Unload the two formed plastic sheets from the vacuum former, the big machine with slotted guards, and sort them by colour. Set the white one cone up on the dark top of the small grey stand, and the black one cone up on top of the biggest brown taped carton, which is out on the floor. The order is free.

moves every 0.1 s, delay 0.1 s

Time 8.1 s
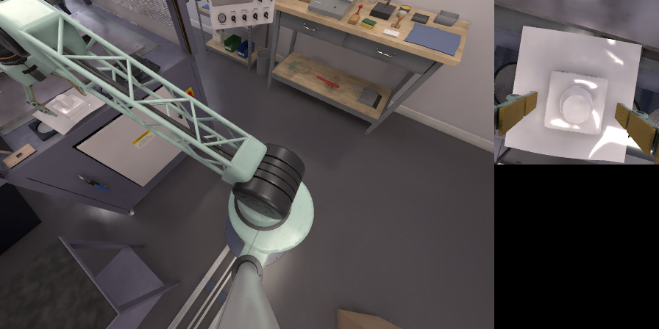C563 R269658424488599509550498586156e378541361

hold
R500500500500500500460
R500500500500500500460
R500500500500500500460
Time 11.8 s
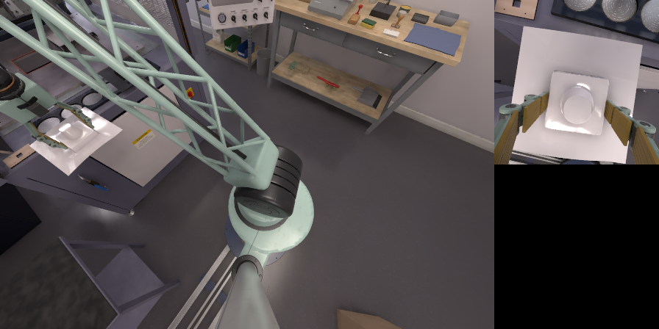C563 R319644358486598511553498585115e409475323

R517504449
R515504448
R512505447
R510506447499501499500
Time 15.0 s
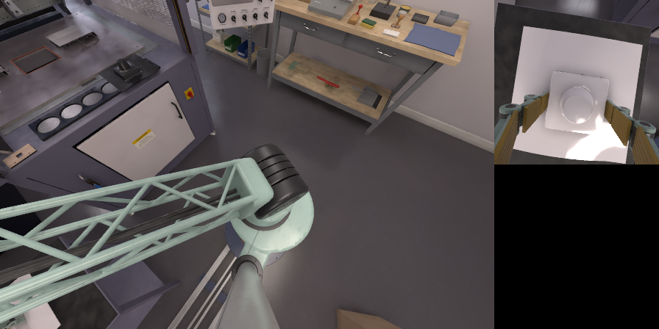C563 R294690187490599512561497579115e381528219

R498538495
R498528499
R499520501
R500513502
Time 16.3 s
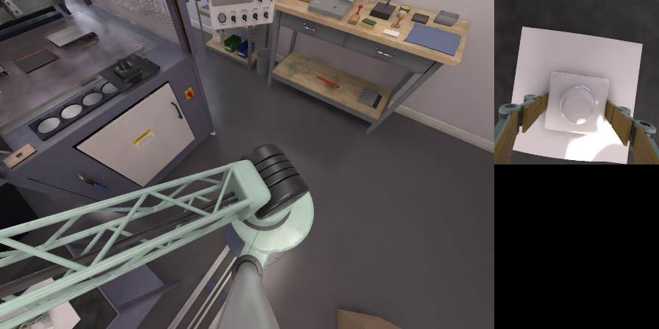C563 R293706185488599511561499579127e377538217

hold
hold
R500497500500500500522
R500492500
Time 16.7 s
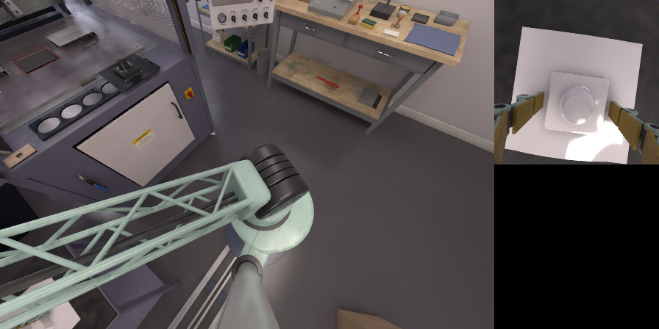C563 R293706185488599511561499579143e377538217

R500481500
R500468500
R500457501
R500451504
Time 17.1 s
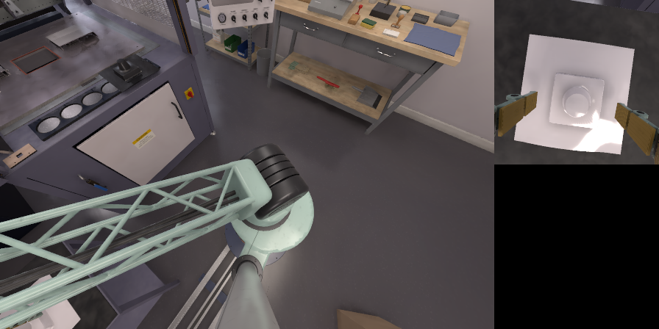C563 R293693185488599510561499579156e381528219

R501448509
R502448516
R503453526
R503460536
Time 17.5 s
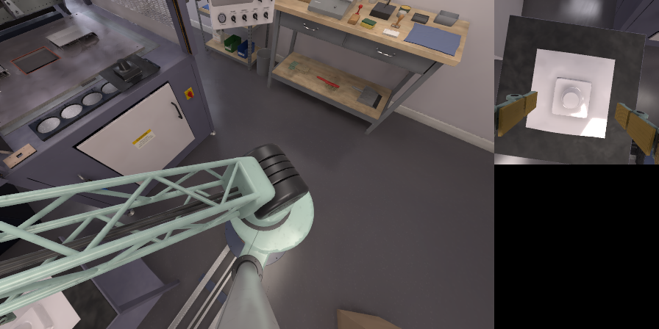C563 R294671192487599510561500579156e387512226

R505468545501501499500
R505477550
R505486553
R505491555501501498500
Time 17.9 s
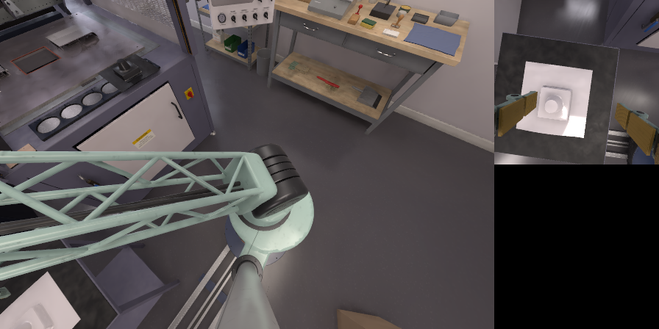C563 R297660213487599510561500579156e391498239

R505492556
R505492556
R506493556
R507493555
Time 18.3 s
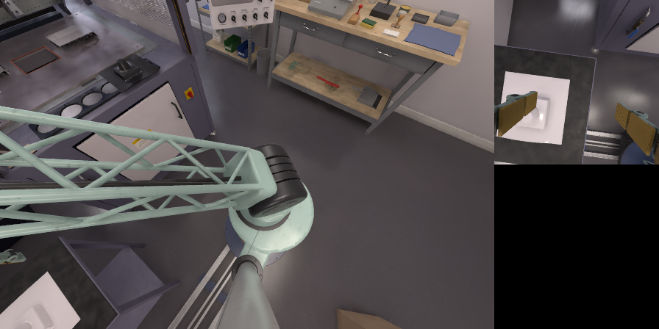C563 R299657238487599510562500579156e392490254

R507493555
R507493555
R507492555502501499500
R507492555
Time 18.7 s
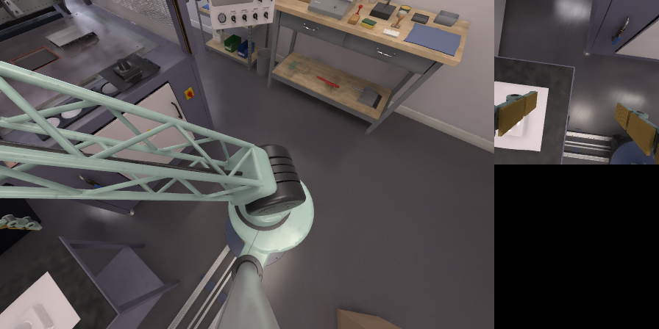C563 R303654262488599510562500578156e395484268

R506492555
R506493555
R506493555
R507492556502501500500
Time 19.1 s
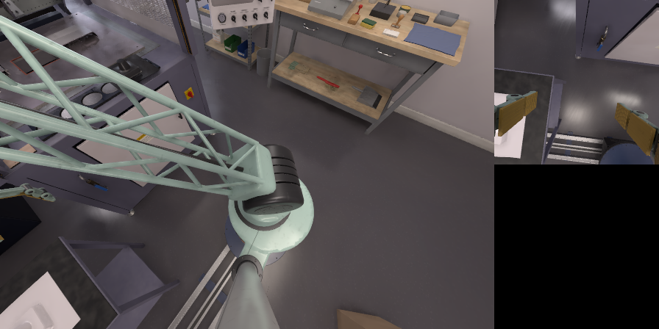C563 R306650286488599510562499578156e398480282

R507492556
R506493555
R505494554
R506493554
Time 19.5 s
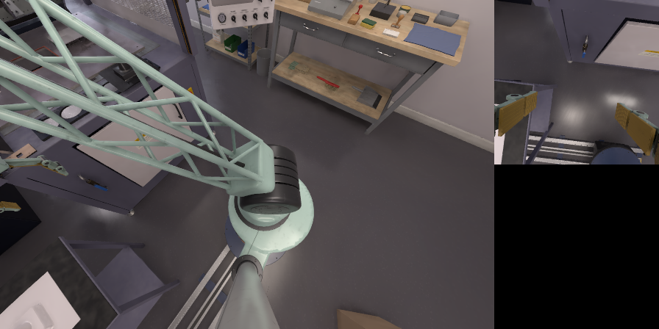C563 R309647310487599511563499578156e401477296

R505493554
R505493555
R505493554501501500500
R506492554
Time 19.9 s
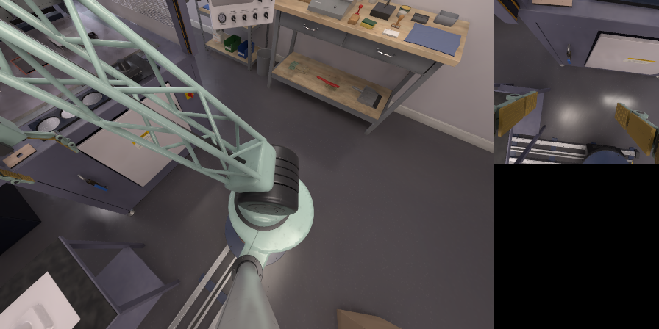C563 R312644334487599511563500578156e404475309

R506493555502501500500
R506494555
R506495555
R506495555
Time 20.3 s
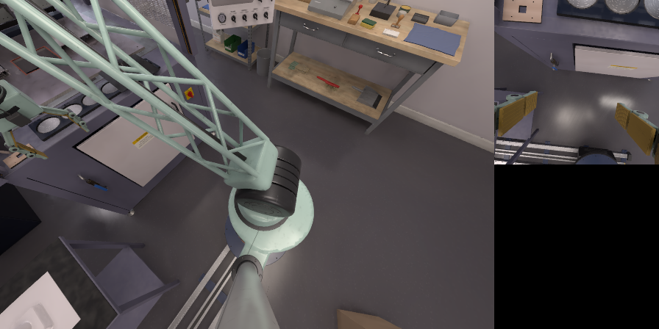C563 R315641358487599511563499577156e407476322

R506495556
R506495556
R505495555502501501500
R505495554
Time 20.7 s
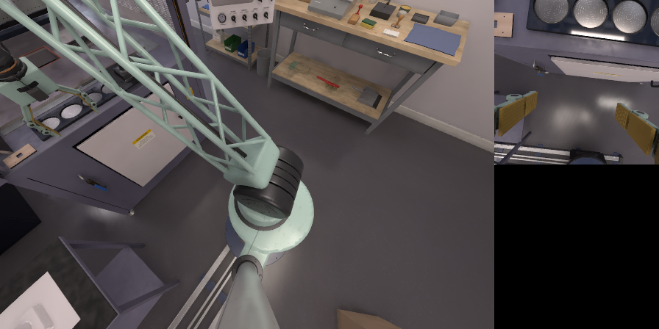C563 R318639383487599511564499577156e410478335

R505496554
R505498555
R505497555
R504496556502501501500
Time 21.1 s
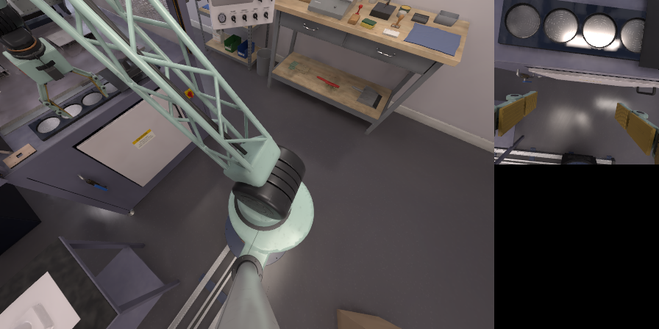C563 R320637407487599511564499577156e412482348

R504497556
R504499556
R504499556
R504500555502501501500
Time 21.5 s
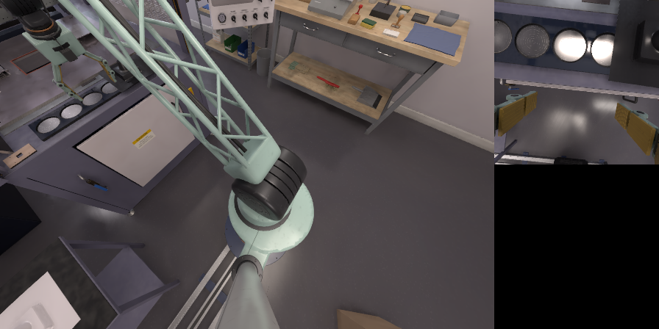C563 R322636431487598511564500577156e413489362

R504500556
R504500556
R504501557
R504501556503501501500
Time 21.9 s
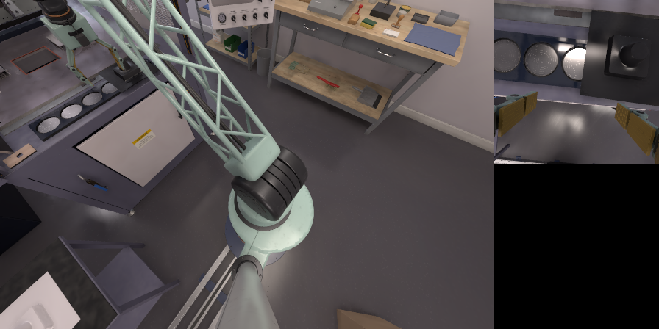C563 R325636456487598512565500576156e414500376

R504502556
R504502556
R503503553
R502503546
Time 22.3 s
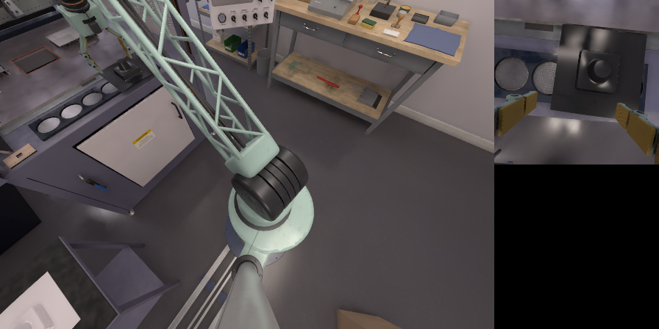C563 R327636480487598512565499576156e414514389

R501502535
R500502523502501502500
R499501512
hold
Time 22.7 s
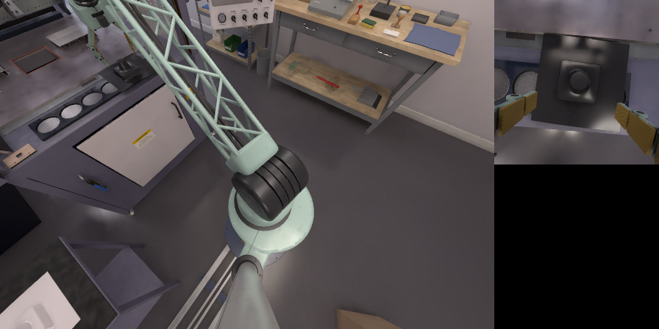C563 R328637491486598513566500575156e415523396

hold
hold
R500500500501500500500
R499502501
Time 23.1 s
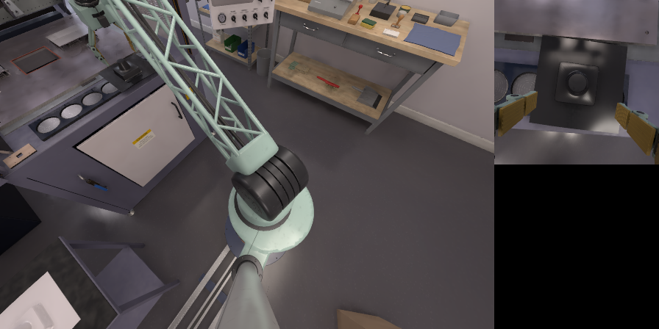C563 R327637491485598514566499575156e415522395

R497505503
R492513506
R487521509
R486529511500500499500
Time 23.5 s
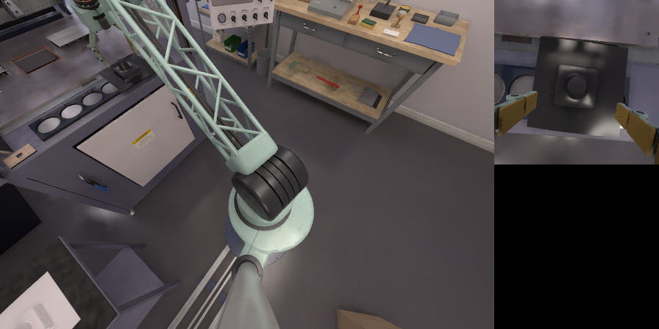C563 R324642494486598514566499575156e412529398

R487532511
R489530508
R493523505
R497516503501500501490
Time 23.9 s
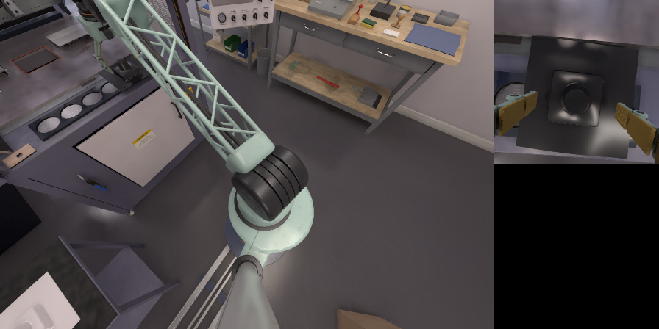C563 R320654497487598514566498575156e408544401

R498512502
R499508501
hold
hold
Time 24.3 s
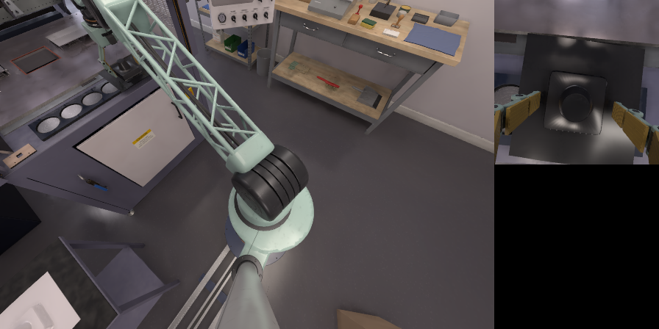C563 R319658498487598514566498575146e407546402

hold
R500500500500500500460
R500500500500500500460
R500500500500500500460
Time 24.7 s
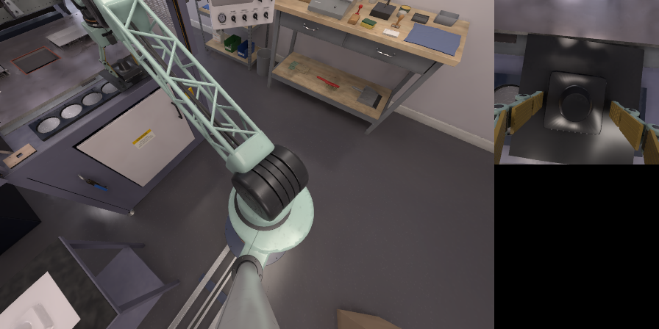C563 R319657498486598514566498575123e407546402

R500500500500500500473
hold
hold
R500499500
R501495500
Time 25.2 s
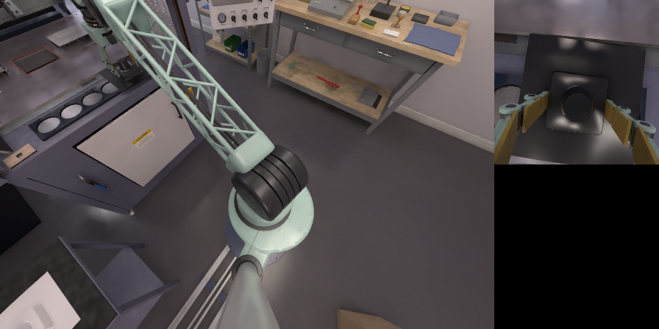C563 R319657498486598514566498575115e408545402

R501488499
R502480498
R503475497
R504474498
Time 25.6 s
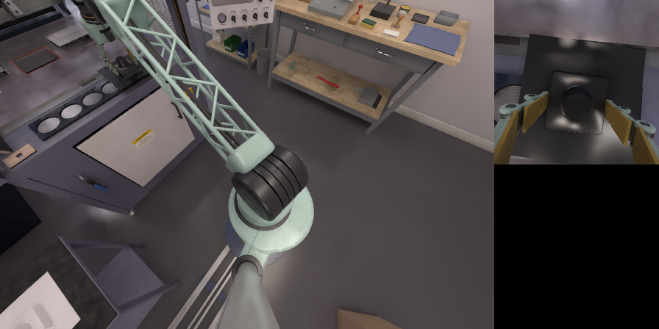C563 R320651497486598515566498575115e409540400

R503478498
R501486499
R500494499
R500497500
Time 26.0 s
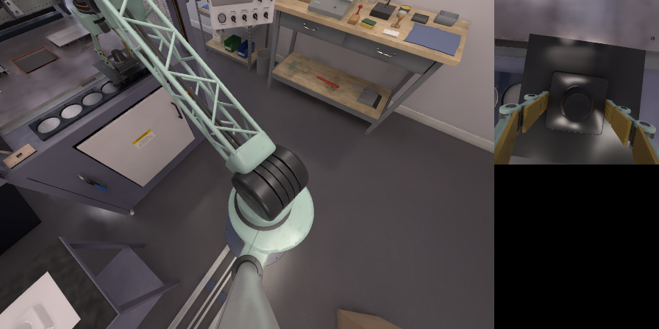C563 R321643496486598514566498575115e410537399

hold
hold
hold
R505499497
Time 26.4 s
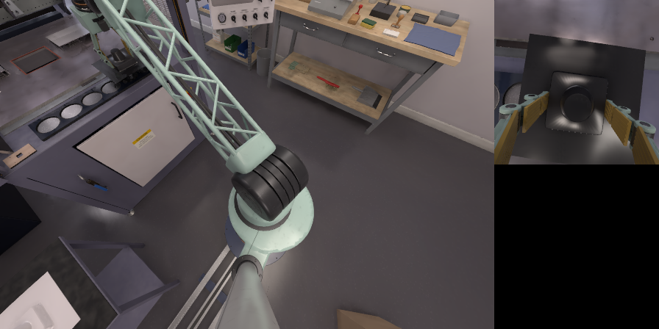C563 R321643496486598514566498575115e410537400

R512499494500501500500
R523497489500503500500
R533497484499504500500
R542497478499505500500
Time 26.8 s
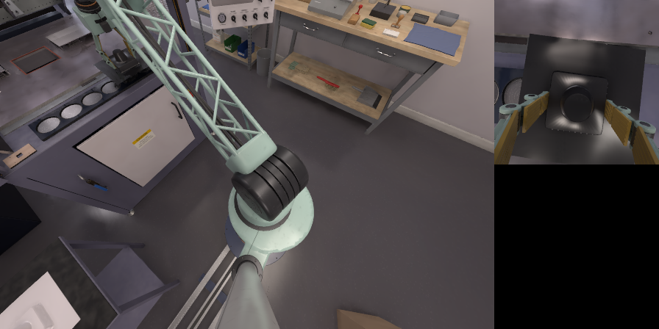C563 R328643493486598515568498573115e416522396

R548497475499506499500
R550497474498506498500
R550497475498506497500
R551498476497507497500
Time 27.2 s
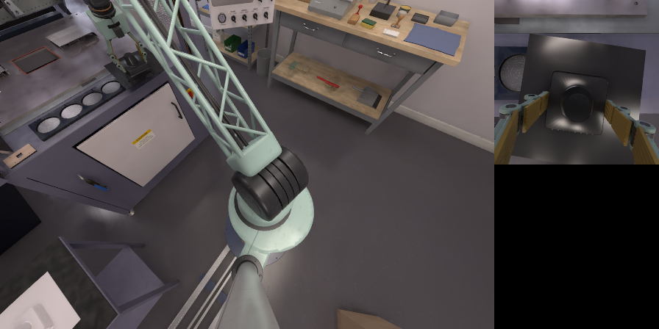C563 R349642482486597518574499567115e428499388

R551498476497507497500
R551498477498507498500
R551497478498508498500
R551497480498509497500
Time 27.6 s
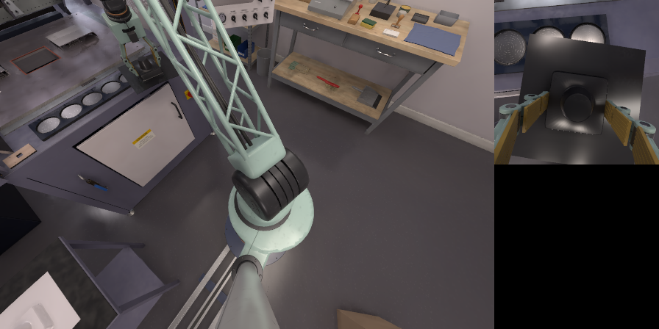C563 R371641472487597519581499559115e440483381

R550497480497509497500
R551497482497510497500
R553497483498511498500
R553498484498512498500
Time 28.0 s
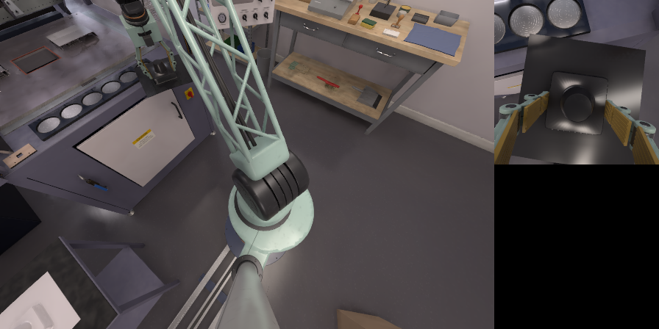C563 R394640463490598520589499546115e452473376

R554498484498512498500
R554499486498513498500
R554499487498514498500
R554499489498515497500
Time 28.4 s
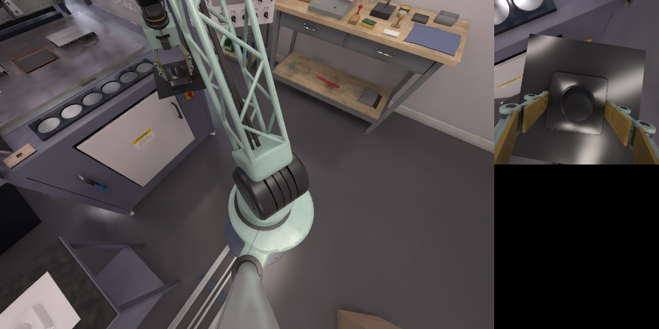C563 R418639455494598520596500528115e464464372

R553498490499515497500
R548498492499513498500
R540498493499511498500
R528499496499509497500
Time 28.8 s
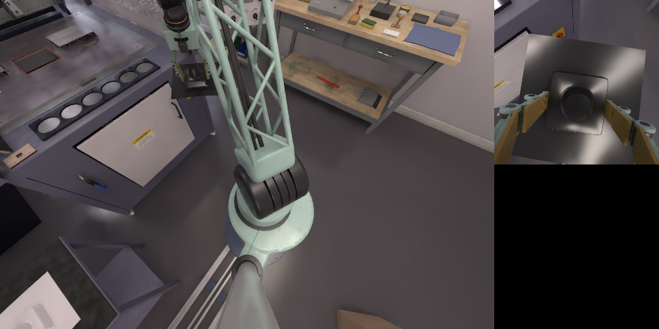C563 R440638450498598521600501508115e474459369

R517500498499506497500
R507500500
hold
hold
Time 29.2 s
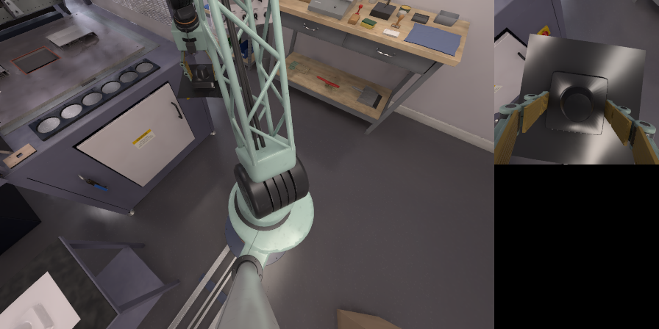C563 R447638449501598520600499501115e475459368

hold
hold
R500500500
B500501499
B501502494
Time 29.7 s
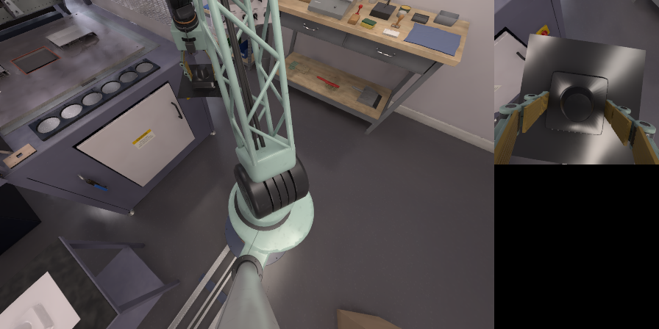C563 R446638449502598520600498501115e475459368

B501503488
B500504481
B501506475
B501508469
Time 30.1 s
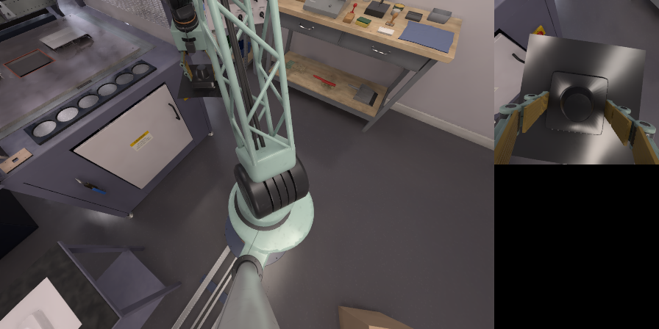C563 R446638449502598520600498501115e476459369

B501510464
B501512457
B500514452
B500516447
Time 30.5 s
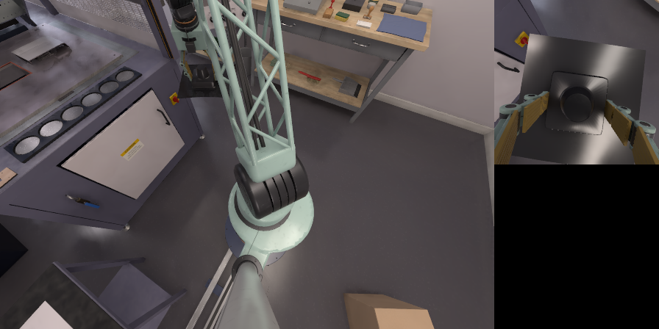C563 R447638449501598519600498501115e477459369

B500518442
B499519437
B497521433
B496523430
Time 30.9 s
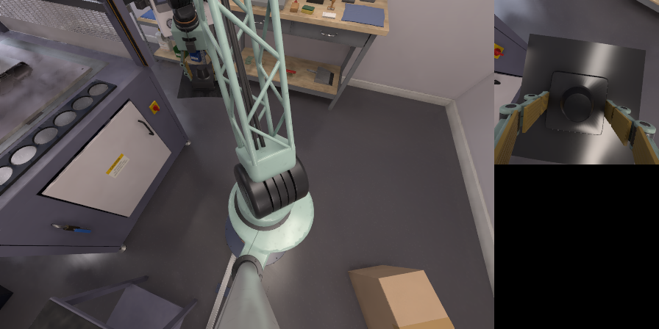C563 R446638449501598519600499501115e477459369

B495525426
B492525423
B490526421
B489527419
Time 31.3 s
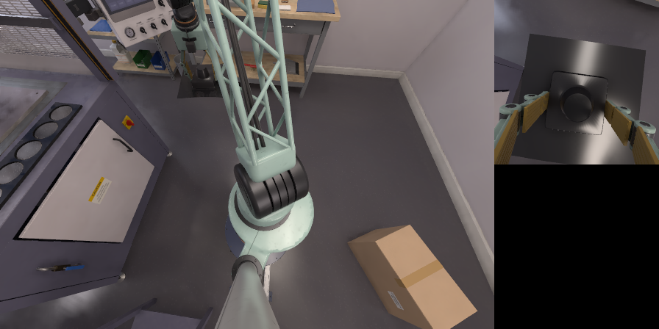C563 R446638449501598519600499501115e478459369

B487528417
B485527416
B483526416
B481525415
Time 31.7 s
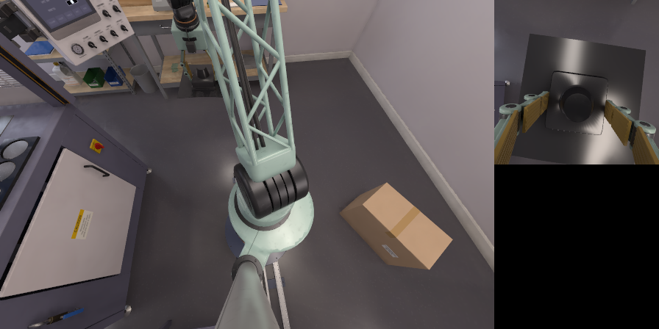C563 R447638449501598519600499501115e479459368

B479523416
B479522417
B478520418
B477517420
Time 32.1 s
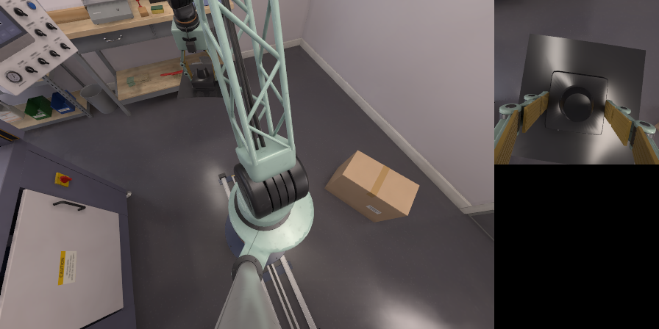C563 R447638449500598519600499501115e479459369

B478516422
B478514424
B478511428
B480509432
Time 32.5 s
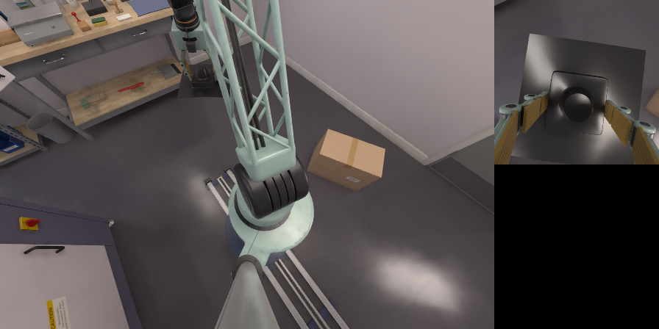C563 R446638449501598519600499501115e479459369

B482507436
B483506440
B484505445
B486503450
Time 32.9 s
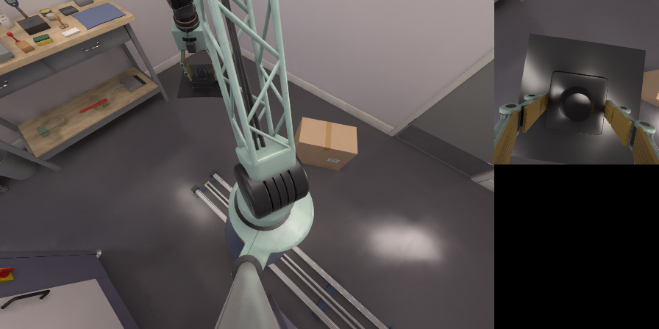C563 R446638449501598519600499501115e478459369

B488502455
B490502461
B491501467
B493500473
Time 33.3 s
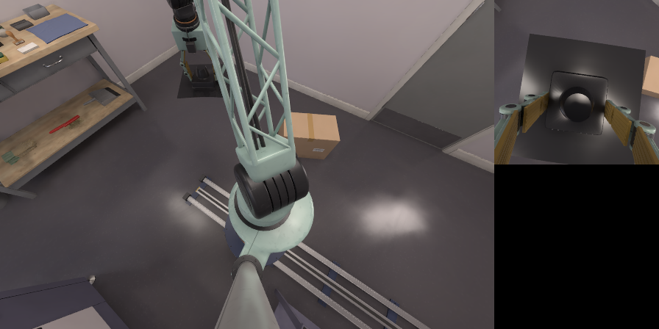C563 R446638449501598519600499501115e477459369

B495500479
B496500485
B497500491
R499500500500500500500
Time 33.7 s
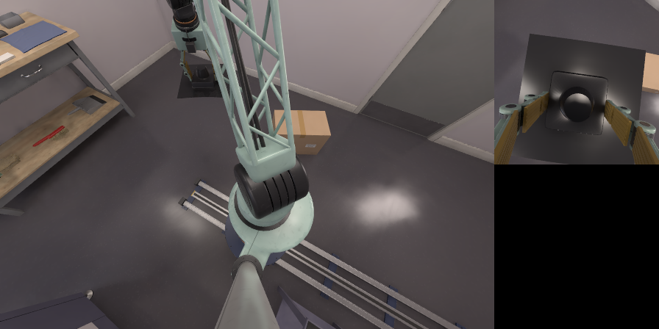C563 R446638449501598520600499501115e476459369

hold
R500500500
hold
hold
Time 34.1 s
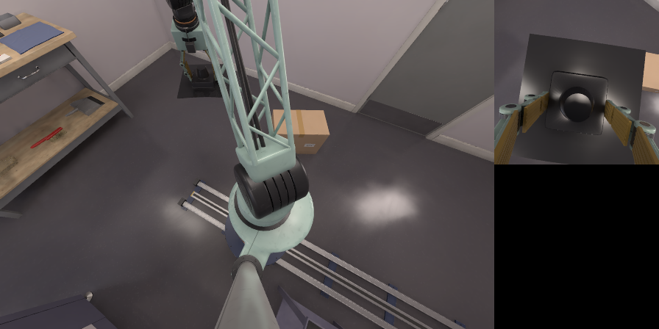C563 R446638449501598520600499501115e475459369

R504502503
R508506508
R516511516
R523516523
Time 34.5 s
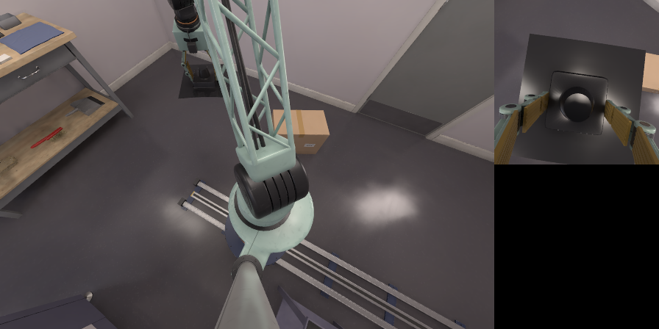C563 R449640452501598519600499501115e477461373

R530521529501501500500
R534524532
R536525534
R536526533
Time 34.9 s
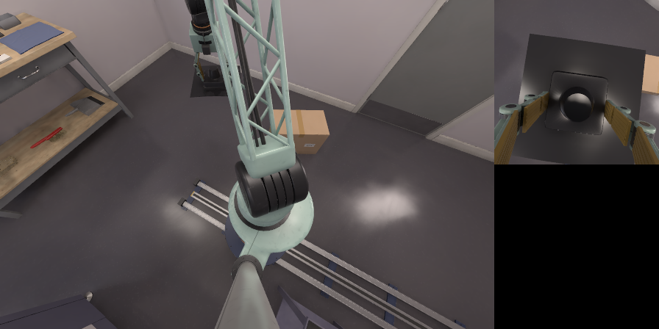C563 R462650464501598519600499501115e483469386

R536526532502501499500
R537525531
R538526531502501499500
R539527531
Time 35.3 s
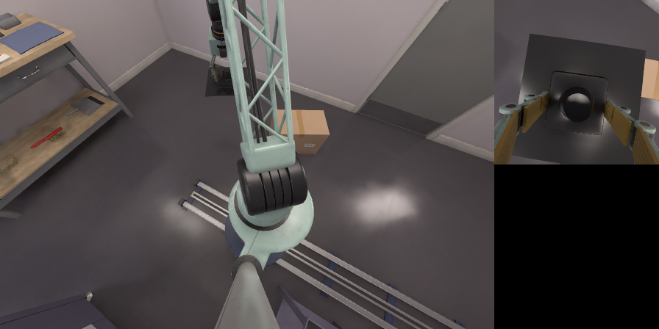C563 R478661478501598518600499500115e492479400

R539526531
R539525530502501499500
R541526528
R542528526502501499500
